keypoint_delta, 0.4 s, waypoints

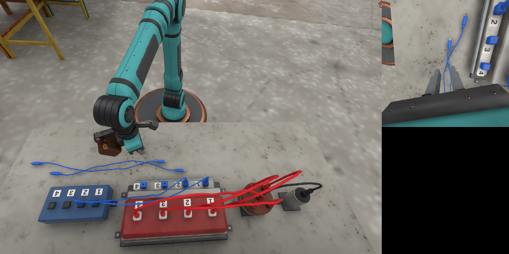R -142 601 330, 15 99 6, 38 0 -92, 24. Base. Camera 720, 6 81 59, 100 -8 0

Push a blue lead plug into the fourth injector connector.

R513543503575482497549482491 B500500500
